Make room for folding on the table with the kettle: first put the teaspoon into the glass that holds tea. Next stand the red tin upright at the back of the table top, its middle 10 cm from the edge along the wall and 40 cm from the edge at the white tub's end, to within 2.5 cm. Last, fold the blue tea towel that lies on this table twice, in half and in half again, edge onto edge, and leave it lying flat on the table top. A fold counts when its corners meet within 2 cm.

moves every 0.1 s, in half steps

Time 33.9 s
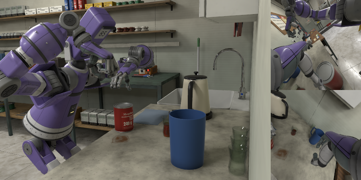C511 R471533466500600500599500483011t517528606i517566608m506543574r490540566e392528443 L482557530490597478540524588096t515535607i521372609m504372610r487372607e515532632

L501536497t500488509i500511509m500512509r500513510
L501556497t500490508i500512509m500512509r500511509
L502568499t500492505i500506504m500505504r500504503
L502572499t500495503i500505503m500504503r500504503
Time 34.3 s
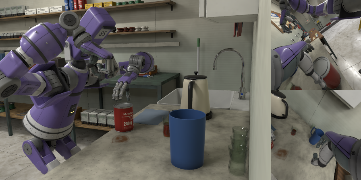C511 R471533466500600501599500483011t517528606i517566608m506543574r490540566e392528443 L482569530490597478540524588096t515523617i521384618m504383619r487383616e515537632

L500566500t500496502i500503502m500503502e500524504
L500554500t500501501i500502501m500502501
L500544500t500496501i500508503m500506502r500501500
L500524500t500503498i500500501m500501500
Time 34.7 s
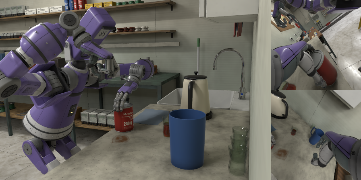C511 R471533466500600501599500483011t517528606i517566608m506543574r490540566e392528443 L482580530490597478540524588096t515519619i521391621m504388622r487386618e516542633

Lt500499500
L500500500i500497499m500498500
hold
Lt500497501i500505502m500501501r500502501
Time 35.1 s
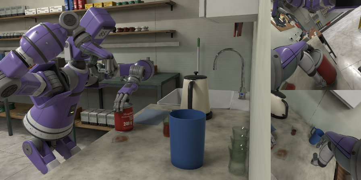C511 R471533466500600500599500483011t517528606i517566608m506543574r490540566e392528443 L482580530490597478540524588096t515519619i521388621m504387621r487386618e515543633

Lt500492504i500510505m500507504r500508504
Lt500489505i500512505m500512504r500512504
Lt500490504i500508502m500512503r500511503
Lt500503499i500499500m500511501r500510501
